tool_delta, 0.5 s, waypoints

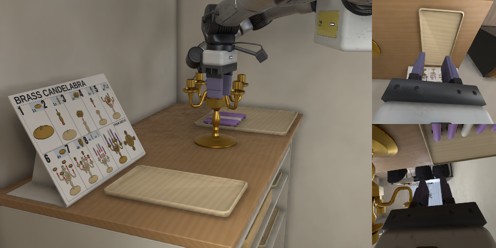R 152 300 1635, 65 71 -27, 35 2 93, 28. L 83 189 1006, -1 100 0, -48 0 -88, 38. Base. Camera 1321, 0 26 97, 100 -1 0

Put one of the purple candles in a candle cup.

R580522582500490504500 L500500500 B500500500
